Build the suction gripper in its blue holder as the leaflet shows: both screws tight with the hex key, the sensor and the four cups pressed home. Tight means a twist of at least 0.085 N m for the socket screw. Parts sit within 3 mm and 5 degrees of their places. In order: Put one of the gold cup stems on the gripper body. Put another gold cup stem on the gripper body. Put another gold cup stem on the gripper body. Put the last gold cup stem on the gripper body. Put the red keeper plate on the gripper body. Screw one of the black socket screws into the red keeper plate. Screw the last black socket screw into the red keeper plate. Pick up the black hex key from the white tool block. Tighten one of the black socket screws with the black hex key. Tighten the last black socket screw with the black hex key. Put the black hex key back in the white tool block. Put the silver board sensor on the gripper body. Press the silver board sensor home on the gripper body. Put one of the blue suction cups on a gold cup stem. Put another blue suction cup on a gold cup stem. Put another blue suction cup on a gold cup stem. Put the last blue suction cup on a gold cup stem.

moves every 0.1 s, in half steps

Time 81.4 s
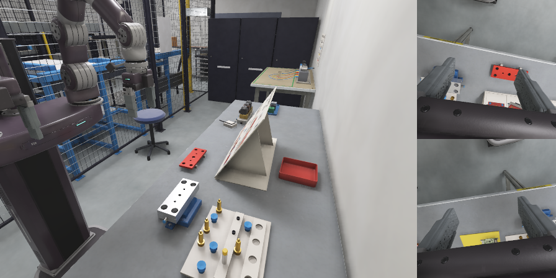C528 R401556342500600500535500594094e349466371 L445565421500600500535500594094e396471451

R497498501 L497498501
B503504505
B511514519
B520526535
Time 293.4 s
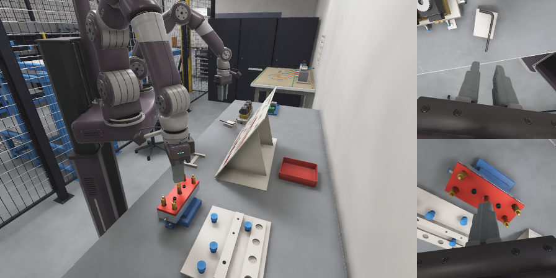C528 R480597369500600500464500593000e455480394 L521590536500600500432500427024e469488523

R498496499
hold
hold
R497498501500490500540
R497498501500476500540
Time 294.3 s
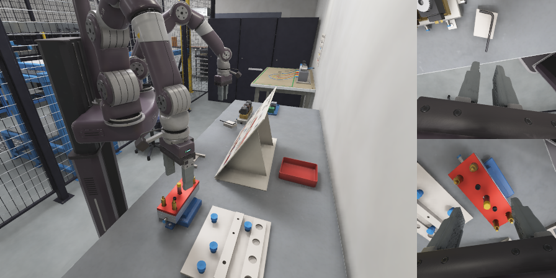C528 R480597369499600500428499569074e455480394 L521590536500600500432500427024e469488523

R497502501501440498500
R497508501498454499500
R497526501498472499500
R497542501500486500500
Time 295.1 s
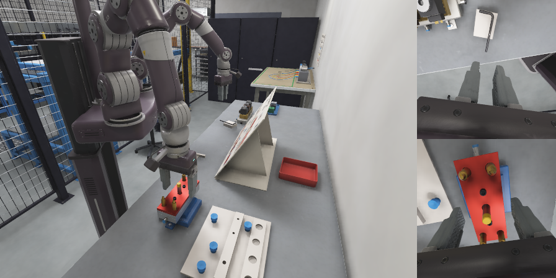C528 R480607369500600500407500538074e459486389 L521590536500600500432500427024e469488523

R497498501
hold
hold
R498506499
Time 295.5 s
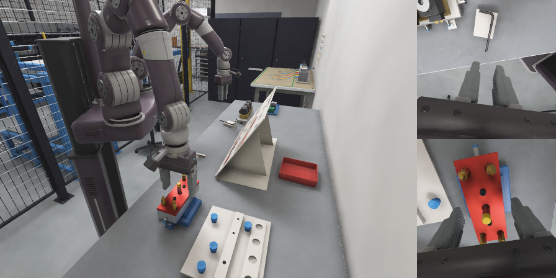C528 R480607369500600500408500538074e459486389 L521590536500600500432500427024e469488523

R498514499
R497520501
R497522501
R500520500
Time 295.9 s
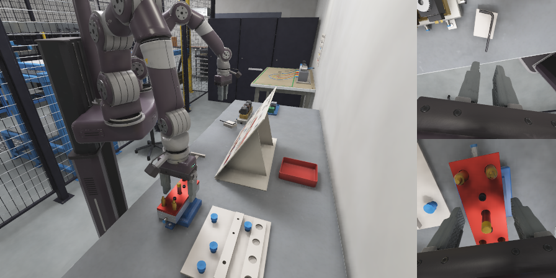C528 R480612369500600500408500538074e462489387 L521590536500600500432500427024e469488523

R500514500
R497506501
hold
hold
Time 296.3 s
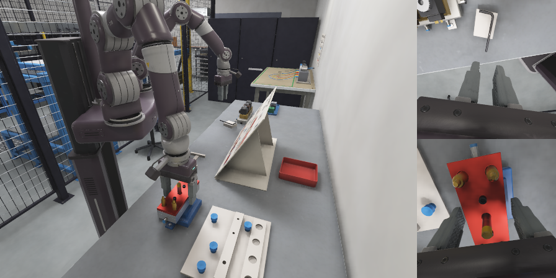C528 R480613369500600500408500538074e463491386 L521590536500600500432500427024e469488523

R497498501500500500460
R498500499500500500460
R500500500500500500460
R497500501500500500460
R497500501500500500460
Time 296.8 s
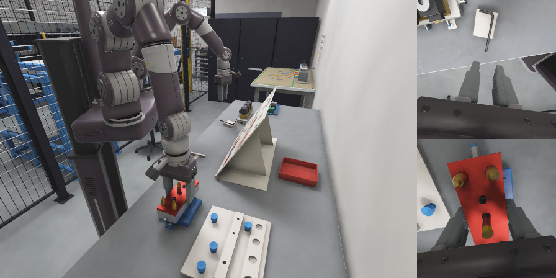C528 R480613369500600500408500538059e463491386 L521590536500600500432500427024e469488523

R497500501500500500460
hold
hold
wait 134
R500500500501500498515
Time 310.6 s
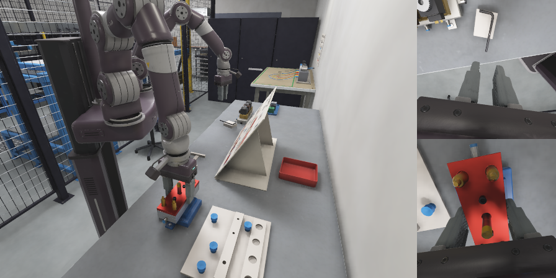C528 R480613369499600500408499538059e463491386 L521590536500600500432500427024e469488523

R500500500501500498511
R498498499
R497490501
R499482502
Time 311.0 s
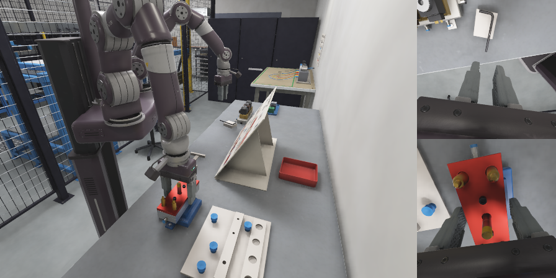C528 R480613369500600500408500538070e462490386 L521590536500600500432500427024e469488523

R499474502
R498470499
R498472499
R497476501
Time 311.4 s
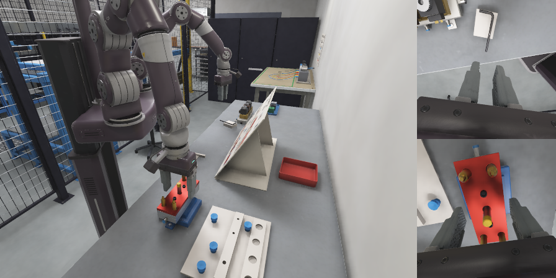C528 R480607369500600500408500538070e459486388 L521590536500600500432500427024e469488523

R499484502
hold
hold
R497498501500500500460
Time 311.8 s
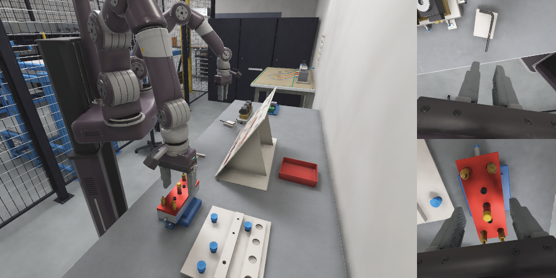C528 R480605369500600500408500538070e459485389 L521590536500600500432500427024e469488523

R497498501500500500460
R497498501498500499465
hold
hold
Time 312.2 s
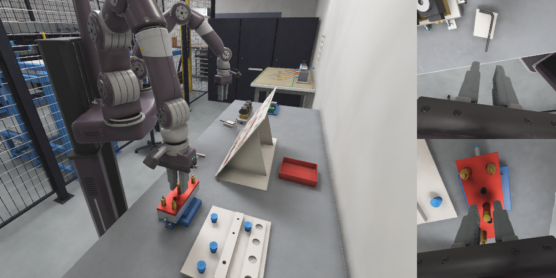C528 R480605369500600500407501538024e459485390 L521590536500600500432500427024e469488523

hold
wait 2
R497500501500500500495
hold
R498498499500500500495
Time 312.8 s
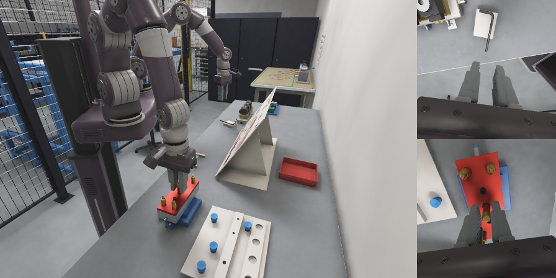C528 R480606369500600500408500538019e459485390 L521590536500600500432500427024e469488523

hold
R497498501500500500496
hold
R497498501500500500497
hold
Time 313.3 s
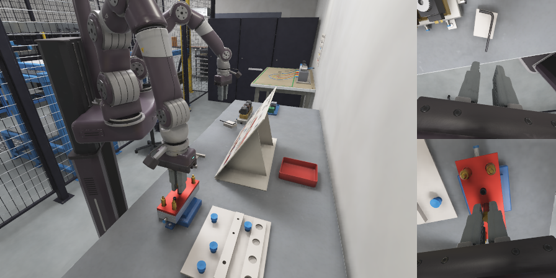C528 R480605369500600500408500538011e459485390 L521590536500600500432500427024e469488523

R497498501500500500497
R497498501500500500497
R497498501500500500497
R497498501500500500497
R497498501500500500497
R497498501500500500497
R497496501500500500497
R497496501500500500497
hold
R497496501500500500497
R497496501500500500497
R497496501500500500497
R497496501500500500497
R497496501500500500497
R497496501500500500497
R497496501500500500497
R497496501500500500497
R497496501500500500497
R497498501500500500497
R497498501500500500497
R497498501500500500497
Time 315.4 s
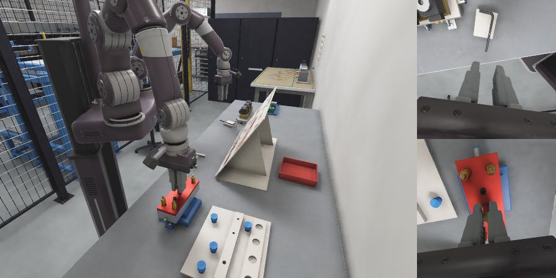C528 R480605369500600500408500538011e459485389 L521590536500600500432500427024e469487523

R497498501500500500514
R497498501500500500512
hold
hold
